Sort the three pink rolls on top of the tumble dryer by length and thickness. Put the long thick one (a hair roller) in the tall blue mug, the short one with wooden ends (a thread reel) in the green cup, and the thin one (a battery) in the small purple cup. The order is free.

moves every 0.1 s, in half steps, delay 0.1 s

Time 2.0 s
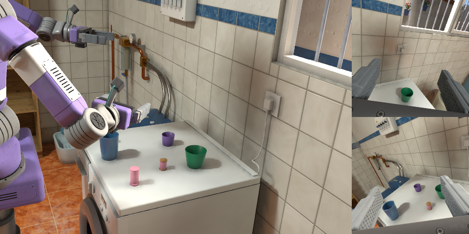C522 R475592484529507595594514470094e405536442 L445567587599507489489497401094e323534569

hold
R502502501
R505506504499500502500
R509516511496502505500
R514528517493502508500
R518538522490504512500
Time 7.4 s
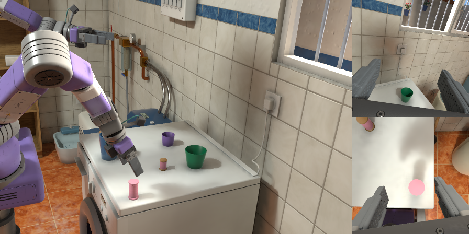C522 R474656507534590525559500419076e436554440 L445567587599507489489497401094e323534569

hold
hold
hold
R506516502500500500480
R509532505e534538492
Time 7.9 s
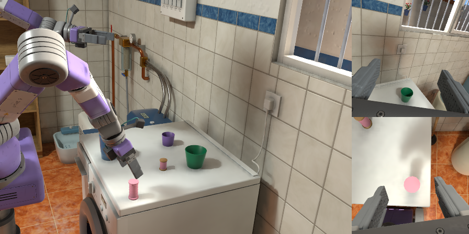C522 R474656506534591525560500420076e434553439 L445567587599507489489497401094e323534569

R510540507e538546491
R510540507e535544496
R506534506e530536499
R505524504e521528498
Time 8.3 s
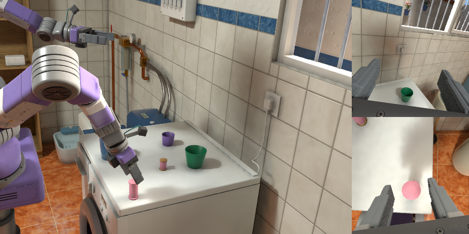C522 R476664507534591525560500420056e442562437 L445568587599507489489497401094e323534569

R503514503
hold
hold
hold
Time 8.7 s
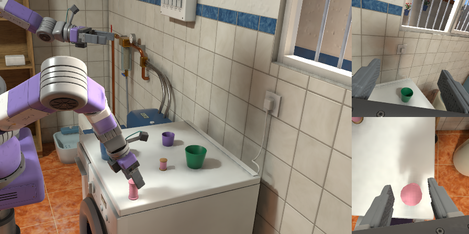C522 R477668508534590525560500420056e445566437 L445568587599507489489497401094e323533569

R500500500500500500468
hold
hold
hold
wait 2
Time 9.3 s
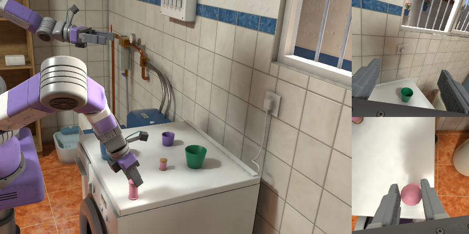C522 R477668508534590525560500420032e445566437 L445567587599507489489497401094e323533569

hold
hold
R499478502500500500490
R498454506500498500500
R492428519500492500500
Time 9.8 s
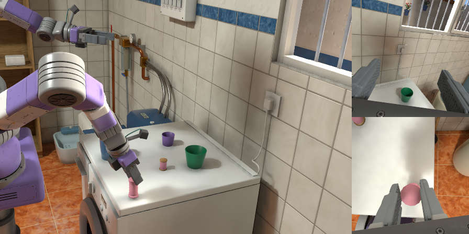C522 R477665508534590525560500420032e444564438 L445568587599507489489497401094e323534569

R486414533503488499500
R475418555503486499500e460450521
R467432573503484499500e482474524
R462454589503484499500e508492534
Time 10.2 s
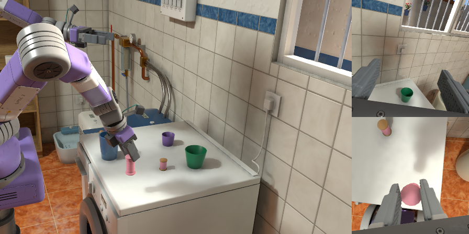C522 R472647517533590530567500426032e434551442 L445567587599507489489497401094e323534569

R457472598503486497500e529506542
R456482602503486497500
R456486602503484499500
R454486601503484499500
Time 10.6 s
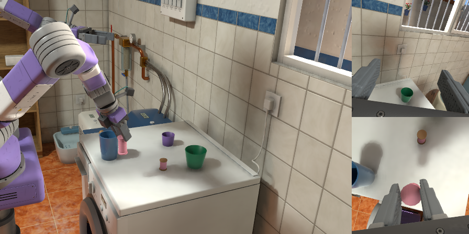C522 R463641538531589535575500434032e438551451 L445567587599507489489497401094e323534569

R454486601503486497500
R455488597503486497500e530524572
R460490590503486499500e527524569
R470492570503490499500e516518555
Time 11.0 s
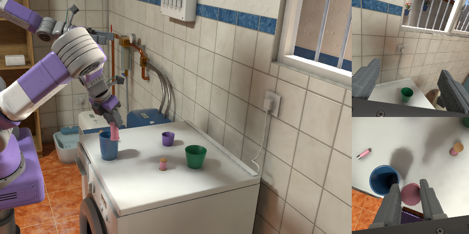C522 R452639560528588539582500443032e446556467 L445568587599507489489497401094e323534569

R479496546503492499500
R489498522
hold
R500500500
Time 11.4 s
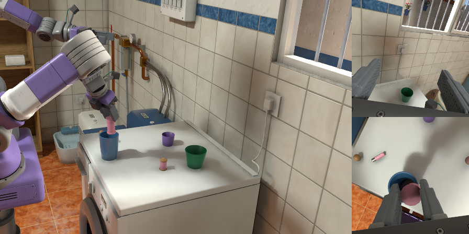C522 R449638568526587542585500447032e448559476 L445567587599507489489497401094e323534569

hold
R499502504
R490502518500498500500
R484506531501496498500
R487538529501496498500
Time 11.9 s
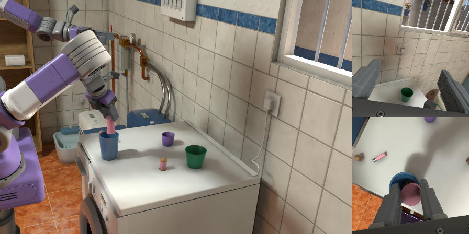C522 R448638570526587542585500447032e448559478 L445567587599507489489497401094e323534569

R492570520
R495574509502498501500
R497562501
R499548497e517534512
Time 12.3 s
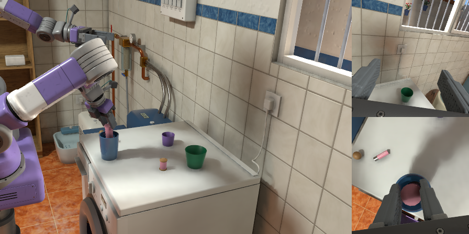C522 R446650575526587543586500449032e451566486 L445568587599507489489497401094e323534569

R500534500500500500515
R502518501500500500506
R500506500
hold
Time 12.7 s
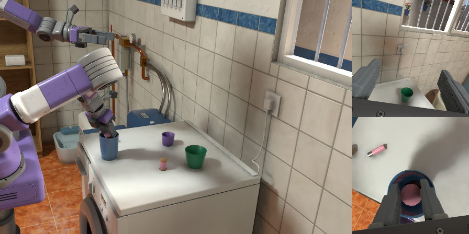C522 R445658575525587543586500449040e454571488 L445568587599507489489497401094e323534569

hold
hold
hold
hold
R500480500
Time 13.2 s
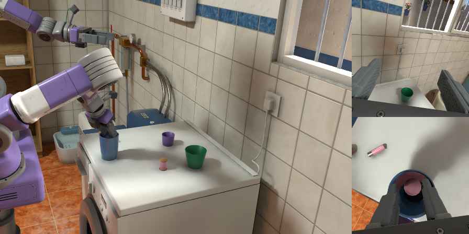C522 R445658575525587543586500449038e454571488 L445567587599507489489497401094e323534569

R505460497500502500538
R528452490500508500500
R555456477500514500500
R579480468500518500500
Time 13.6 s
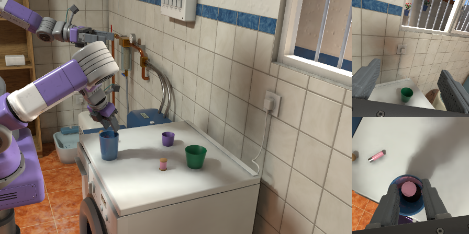C522 R450650573527586542584500446043e452566485 L445567587599507489489497401094e323534569

R593504462500520500500
R598520461500520500500e517520465
R598524461500520500500
R597528459500520500500
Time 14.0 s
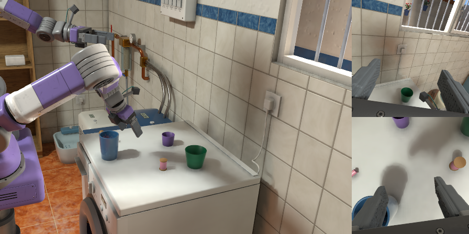C522 R470651565533587538575500434076e453566477 L445567587599507489489497401094e323534569

R596530461500520500500
R588532465500520500500
R579536468500518500500
R558532474501514498500
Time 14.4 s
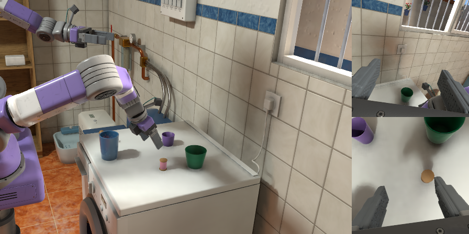C522 R490658557538587532564501423076e457572473 L445568587599507489489497401094e323534569

R536524484501510498500
R517512493
hold
R500500500
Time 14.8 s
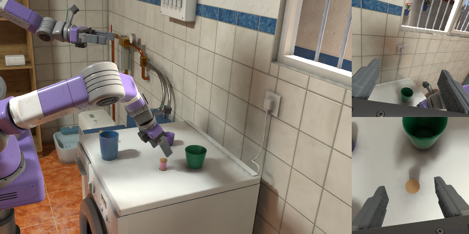C522 R497662554540586530559500420076e459576472 L445567587599507489489497401094e323534569

hold
R502502501500500500476
R503514503
R506530506
R510538507e512532510
R511538505e512534510
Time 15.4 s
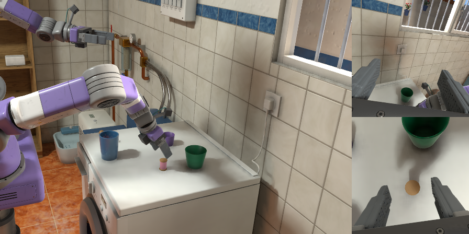C522 R498665555540586530559500420059e460579473 L445567587599507489489497401094e323534569

R509532505e508524509
R507524504e506520506
R503514503
hold
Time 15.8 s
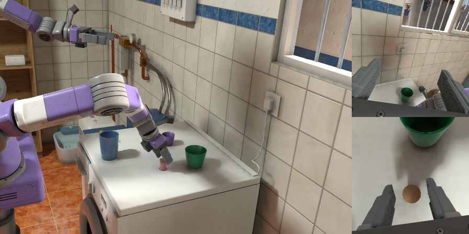C522 R500673556540586530560500420052e462585475 L445567587599507489489497401094e323534569

hold
hold
R500500500500500500468
hold
hold
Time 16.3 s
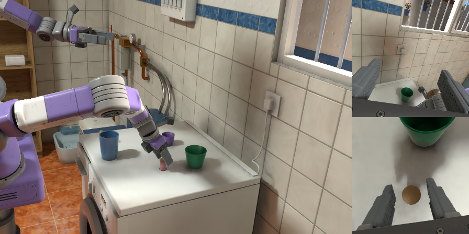C522 R500673556540586530559500420052e462585475 L445567587599507489489497401094e323534569

hold
hold
hold
hold
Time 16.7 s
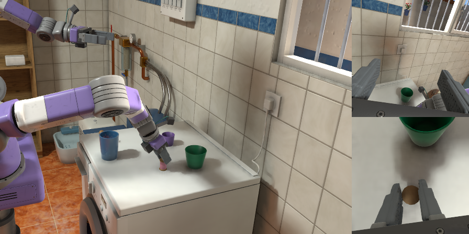C522 R500673556540586530559500420028e462585475 L445567587599507489489497401094e323534569

hold
R502482501
R504464501
R508442502500502500500
R515428505
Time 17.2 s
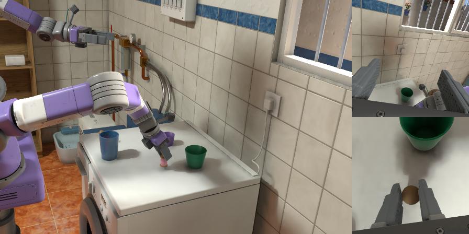C522 R501668556540586530559500419028e461583475 L445567587599507489489497401094e323534569

R533424508498504499500
R550430513500504500500
R569452519500504500500
R583476522500504500500
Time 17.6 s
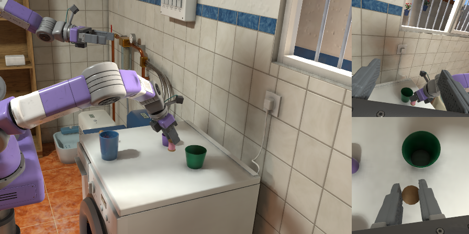C522 R509652559541586529557500418028e459577475 L445567587599507489489497401094e323534569

R583492524500504500500
R576500519501504498500
R556504515
R537506509501502498500
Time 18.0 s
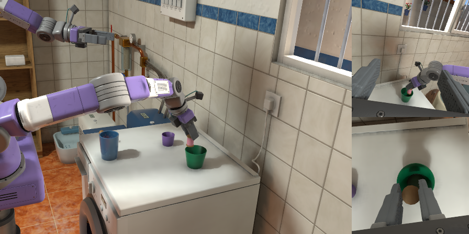C522 R526651564541587528555500416028e461586485 L445568587599507489489497401094e323534569

R520504504
hold
hold
hold
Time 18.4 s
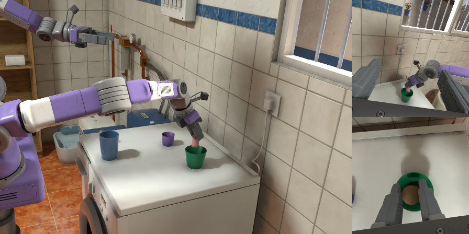C522 R530651565542586528554500416028e461590489 L445567587599507489489497401094e323534569

R504514501
R506530502
R504548501
R502558501
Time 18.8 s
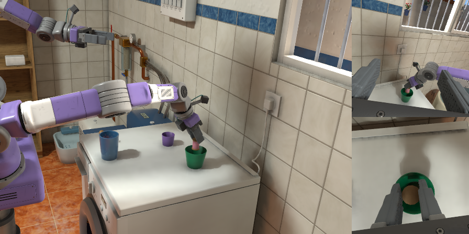C522 R530656565542586527554500416028e461592490 L445567587599507489489497401094e323534569

R502556501
R500544500
R501534498
R500526500500500500514
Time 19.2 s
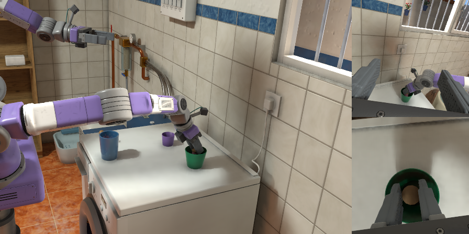C522 R531667565542586527554500416028e462598491 L445568587599507489489497401094e323534569

R500516500500500500506
hold
hold
hold
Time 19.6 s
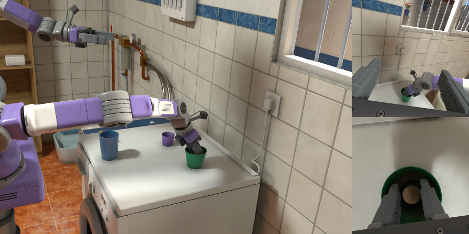C522 R531670565542586527554500416034e462600491 L445567587599507489489497401094e323534569

hold
hold
hold
R500480500
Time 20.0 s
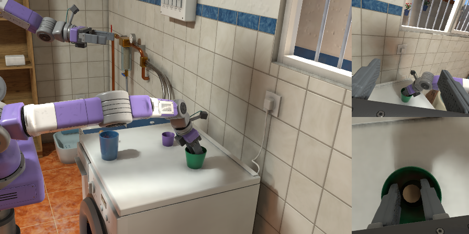C522 R531670565542586527554500416034e462600491 L445567587599507489489497401094e323534569

R500460500500502500540
R497436495500502500540
R493420487499504502540
R488418463499506502540
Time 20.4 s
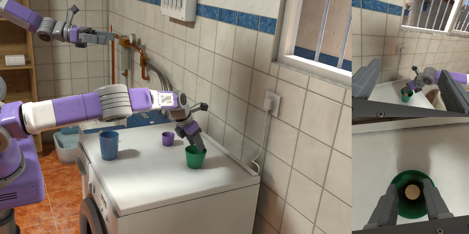C522 R530659564543586527553500415048e462595490 L445568587599507489489497401094e323534569

R481428440500508500538
R476440423500510500500
R472452416500510500500e485442420
R471460418499510502500
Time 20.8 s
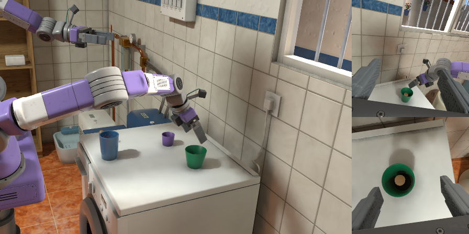C522 R526644550544586524548500412093e460580477 L445567587599507489489497401094e323534569

R474468423499508502500
R481478440499506502500
R487488460499504502500
R493496481500502500500
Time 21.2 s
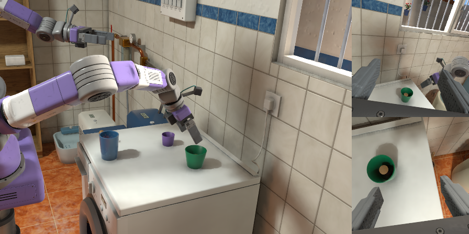C522 R521638535545587521543500410093e455570463 L445567587599507489489497401094e323534569

hold
hold
hold
L502502501
L505512504503498505500
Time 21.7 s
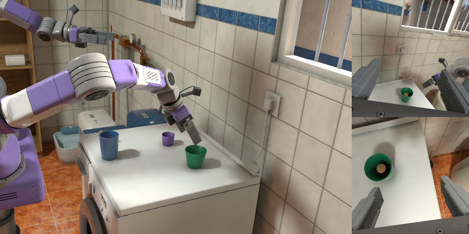C522 R521637534546586521542500409093e454569461 L445568587599507489489497401094e323534569

L512532510505498510500
L520554517509496518500
R500500500 L526578523513494527500e548492513
L528598530513494531500e559492518
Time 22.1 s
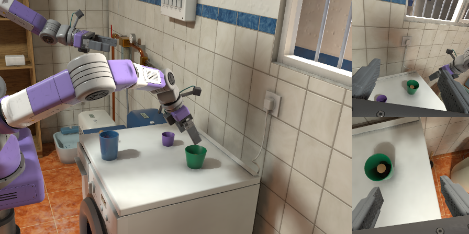C522 R521637534546586521542500409093e454569461 L448576590598518492492501400094e327533570

L525618535516494536500e568498531
L518632537515496540500
L508644540514498544500
L498650539512500543500e566528564
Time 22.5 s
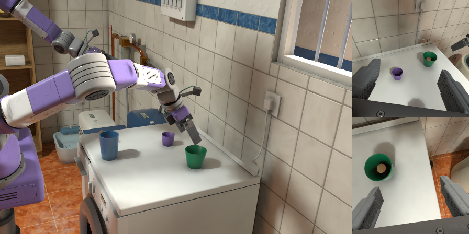C522 R521637534546586521542500409093e454568461 L453603598589545498493510401094e341533577

L489650534510502543500e558540577
L479644533507502540500e545552583
L471634527501504536500e533560583
L466624521498504533500e518568583
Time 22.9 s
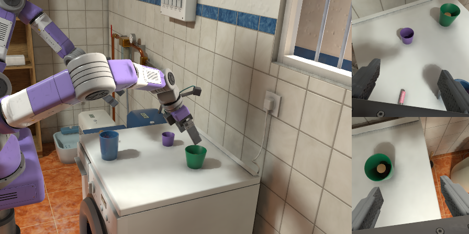C522 R521637534546586521542500409093e454569461 L450636605571571500488512402094e354541594

L467606519497504529500e505574579
L466590515495504522500e493576571
L469574513495504517500e481572561
L471560512494502513500e476568551
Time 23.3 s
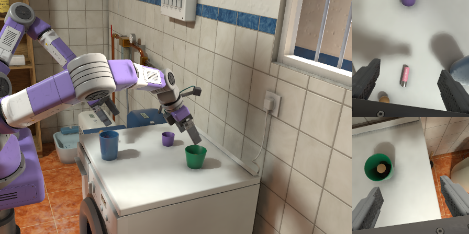C522 R521637534546586521542500409093e454569461 L443658609556583496482506402094e355557611

L476546511493500508500e472560542
L480534511496500507500e473550532
L484524510496500505500e478540523
L489514507497500503500e485526514
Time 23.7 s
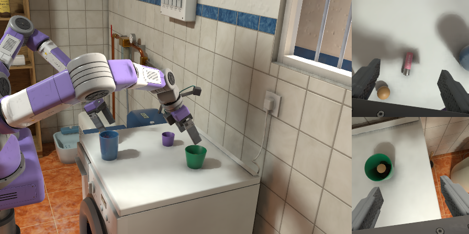C522 R521637534546586521542500409093e454569461 L438668611550586492481501402094e349571621

L495506503e494512506
hold
L500500500
hold
hold
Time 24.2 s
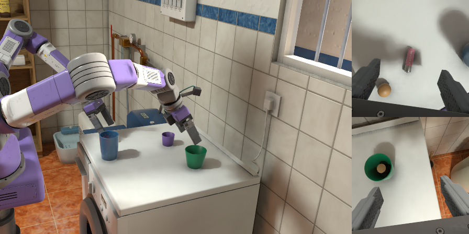C522 R521637534546586521542500409093e454569461 L437669612549587491482500402094e347574623

L506514500500500500460
L511530497500502500460
L515538498500502500460
L515538498500502500460
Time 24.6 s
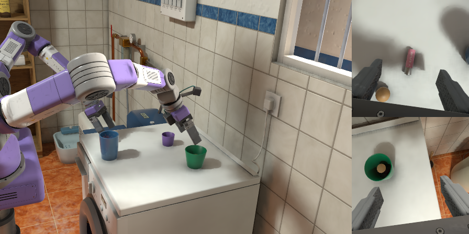C522 R521637534546586521542500409093e454568461 L438673612549587490481500402082e349577624

L511534497500502500462
L509526499
hold
L502504501
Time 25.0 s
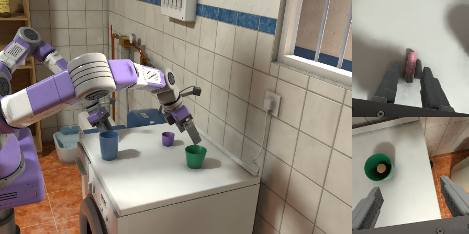C522 R521637534546586521542500409093e454568461 L441680611549587490480500402036e354582626

hold
hold
hold
hold
L500500500500500500471
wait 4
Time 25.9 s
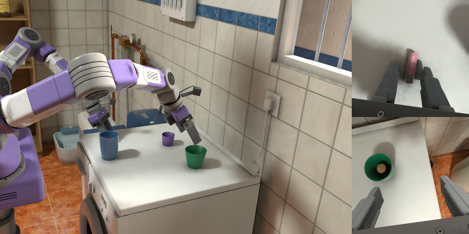C522 R521637534546586521542500409093e454568461 L441680612549587490480500402029e354582626

hold
hold
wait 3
L502482501502502501500
L504464499504504501500
